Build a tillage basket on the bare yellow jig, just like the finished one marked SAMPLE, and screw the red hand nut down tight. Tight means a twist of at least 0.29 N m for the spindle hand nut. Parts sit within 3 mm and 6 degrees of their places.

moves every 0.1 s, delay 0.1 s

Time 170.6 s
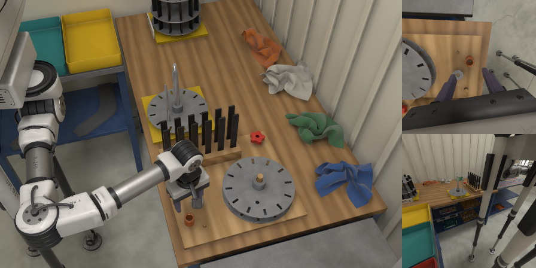C551 R488768406500600501415500448059e411706360

R500516499
R500506500
hold
hold
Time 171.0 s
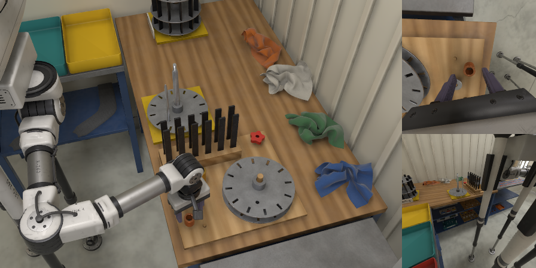C551 R489776405500600501415500448059e411711360

R500507501
R499515502
R499519502
R499519501
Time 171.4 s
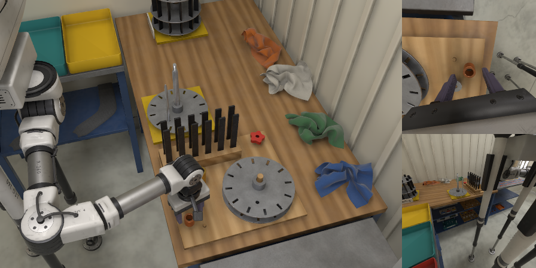C551 R489779405500600501415500448059e411713360

R500517500
R500515499
R500509500
hold
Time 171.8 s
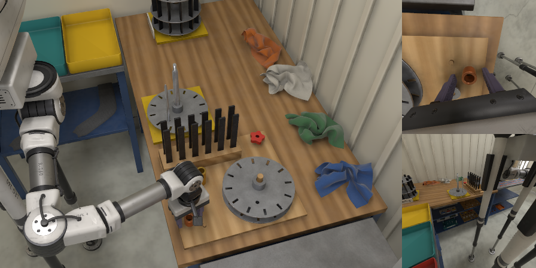C551 R488786405500600501415500448059e411716360

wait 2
R500500500500500500460
R500500500500500500460
R500500500500500500460
hold
R500500499500500500460
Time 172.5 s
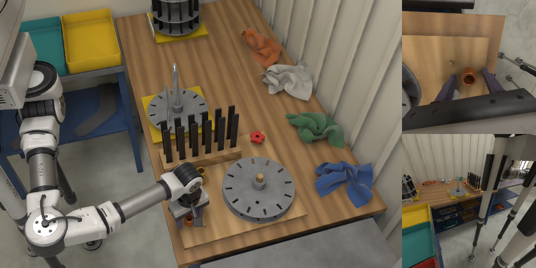C551 R488787406500600501415500448059e411716360

R500500499500500500460
R500500500
hold
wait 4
R500490500
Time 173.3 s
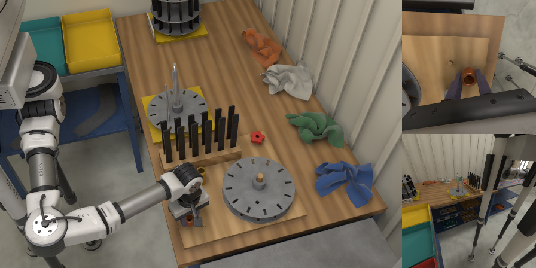C551 R488787405500600501415500448031e411716360

R500479500
R500466501500499500500
R499458503500497500500
R499451508500496500500
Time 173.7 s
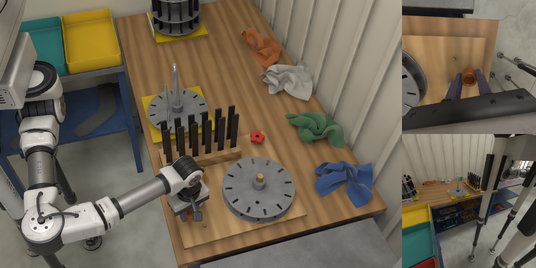C551 R488777406500600501415500447031e411712360

R499447513500495500500e507476502
R498447520500495500500
R497449526500494501500
R496454533500494501500
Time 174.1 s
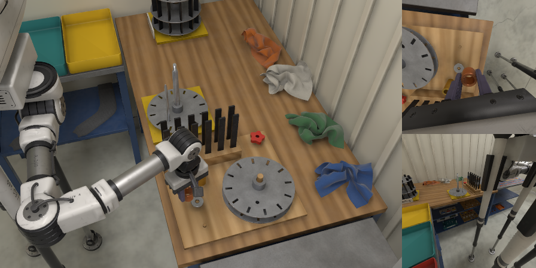C551 R488756412501600500419501441031e413703360

R495458540501494500500
R495464544501493500500
R495469548500493500500
R494475551500493500500e533483517
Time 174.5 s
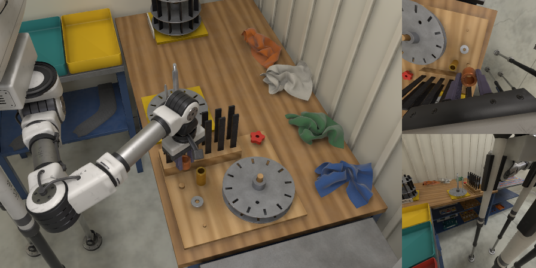C551 R486740428500600501425501434031e421693364

R493479553500493500500e535486519
R493482554501493500500
R493486556500493500500
R493489557500493500500
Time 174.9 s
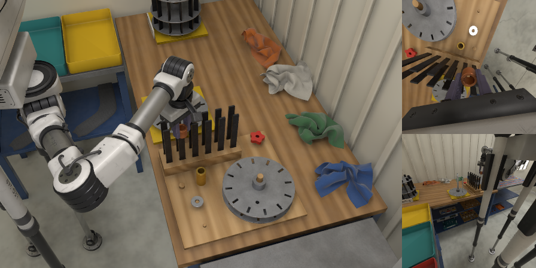C551 R483731450500600501432500427031e435686372

R493491557500493500500
R493492556501493500500
R493493557501493500500e536491541
R493493557501493500500
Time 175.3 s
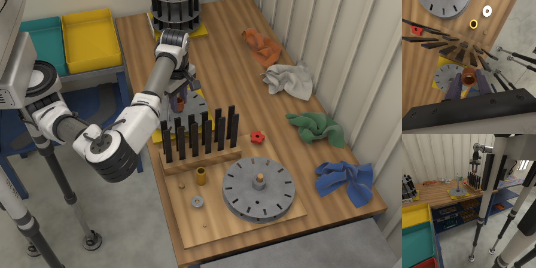C551 R480728470500600500438500421031e450679386

R493494557500494500500
R493494557500494499500
R493495557501494499500
R493496557501495500500
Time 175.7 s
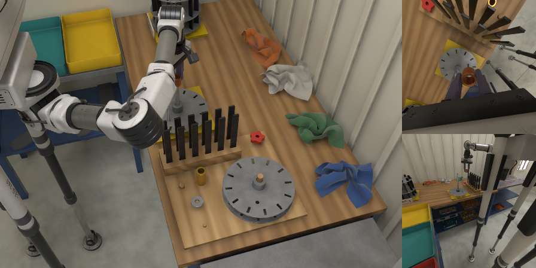C551 R477725496500600500447500415031e463674405

R493498555501496500500e519498551
R494502544500496500500
R496505530
R499504514
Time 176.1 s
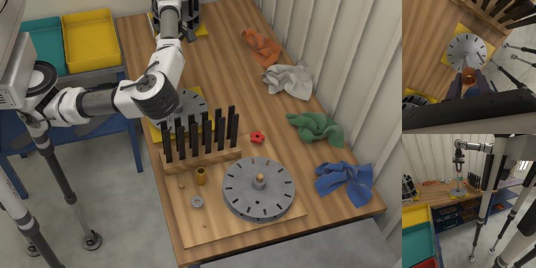C551 R475726517500600500452500412031e471673425

hold
R500500500
R500500500
hold
R501504500
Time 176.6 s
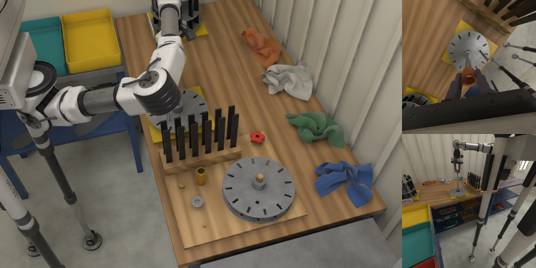C551 R474726519500600500452500412031e472673429

R501509500
R501515500
R500518500
R500520500
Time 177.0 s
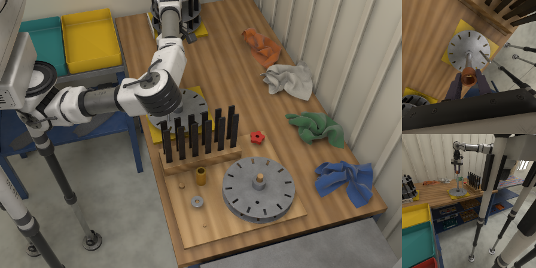C551 R475729519500600500452500412031e473674429

R500521499
R500522500
R500522499500500499500
R500518499498500495500
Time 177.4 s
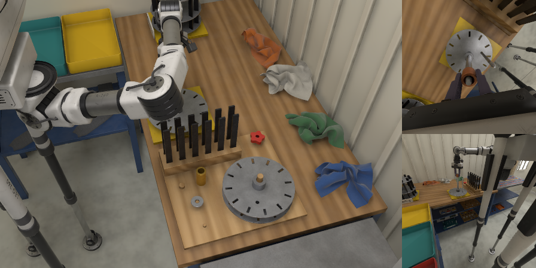C551 R475737519500600501452501412031e474678428

R501512499495500491500
R501508499492500487500e501492517
R501506498491500484500e503498521
R501505498490500482500e503498524
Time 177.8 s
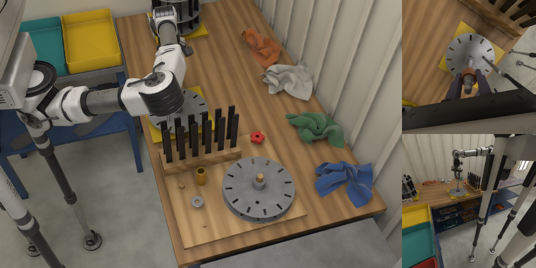C551 R475744519508600496452501412031e474677432

R502505498490500482500e499489528
R502505498490500481500e497485531
R502505498490500481500e496486533
R502509498490500482500e496491536
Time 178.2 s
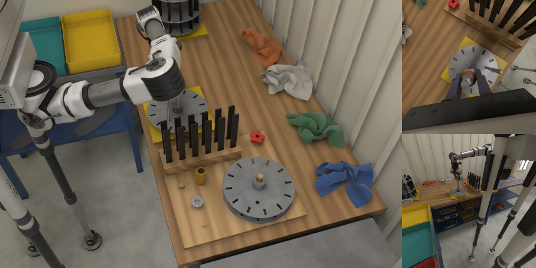C551 R476746519535592482453501412031e474674443

R502513498490501482500
R502513498490501482500
R501513498490501481500
R501513499490500481500
